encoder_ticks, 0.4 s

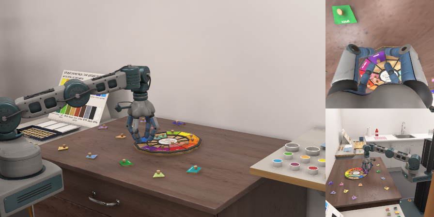R joints -68 103 71 19 -48 90 0, 582 -103 917, 0 0 -100, 98 22 0, 45, tips 0 -32 157, 32 0 157, 0 32 157, -32 0 157. Torso joints 580. Base. Camera -853 -1314 1508, 77 59 -25, 60 -80 -5
1279,3220,2858,2262,1502,3069,2045,45,0,-32,157,32,0,157,0,32,157,-32,0,157,580,0,0,2048

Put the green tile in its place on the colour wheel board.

1184,3339,2861,2258,1461,3069,2052,50,0,-35,157,34,0,157,0,34,157,-34,0,157,581,0,0,2048
